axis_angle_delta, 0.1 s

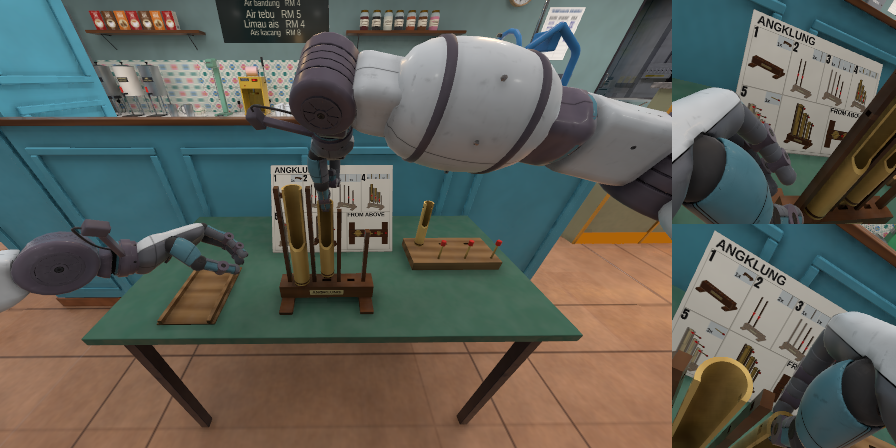R 709 22 288, 2 1 -100, 99 -11 2, 0, tips 22 48 153, 25 68 155, 9 55 79. L 637 226 176, 1 -83 -56, -100 -1 0, 20, tips 21 -38 153, 30 -78 154, 5 -78 155. Base. Head 0 33. Camera 265 0 517, 84 0 -55, 0 -100 0

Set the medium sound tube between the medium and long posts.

right position: -0.1 0.1 0.0; gripper: 0.0; thumb: 0.2 0.6 -0.1; index: 0.1 -0.6 -0.2; middle: 0.0 0.0 0.0
left gripper: 2.0; thumb: 0.0 0.0 0.0; index: 0.0 0.0 0.0
